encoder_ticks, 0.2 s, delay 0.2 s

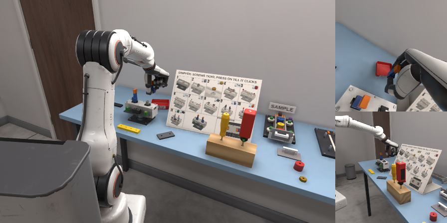R joints 4 13 95 -28 40 22, 730 -66 945, 8 3 -100, 91 -40 6, 7, tips 24 46 154, 26 83 157, 9 64 89, -14 61 79, -31 60 72. Torso joints 357. Base. Camera -354 -218 1391, 89 6 -46, 8 -100 2
2097,2194,3127,1727,2499,2296,7,24,46,154,26,83,157,9,64,89,-14,61,79,-31,60,72,357,0,0,2048

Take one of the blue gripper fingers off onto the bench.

2033,2313,3036,1649,2481,2426,0,25,57,150,28,73,152,9,64,89,-14,62,79,-31,60,72,357,0,0,2048
